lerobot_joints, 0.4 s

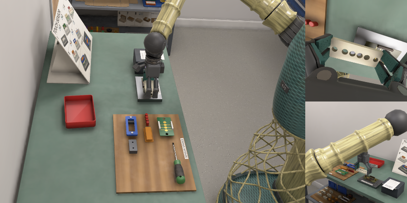R joints 122 37 45 108 -70 -62 -120, 712 -183 70, -1 0 -100, -7 -100 0, 107. Torso joints 627. Base. Camera 1036 1084 1066, -20 -75 -63, -98 18 10
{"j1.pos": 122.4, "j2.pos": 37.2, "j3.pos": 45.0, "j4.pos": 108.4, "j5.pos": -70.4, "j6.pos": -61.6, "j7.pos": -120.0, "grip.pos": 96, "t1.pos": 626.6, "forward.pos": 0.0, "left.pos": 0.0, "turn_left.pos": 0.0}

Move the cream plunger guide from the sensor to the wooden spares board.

{"j1.pos": 119.1, "j2.pos": 26.8, "j3.pos": 49.2, "j4.pos": 103.8, "j5.pos": -67.6, "j6.pos": -60.3, "j7.pos": -114.5, "grip.pos": 87, "t1.pos": 626.0, "forward.pos": 0.0, "left.pos": 0.0, "turn_left.pos": 0.0}
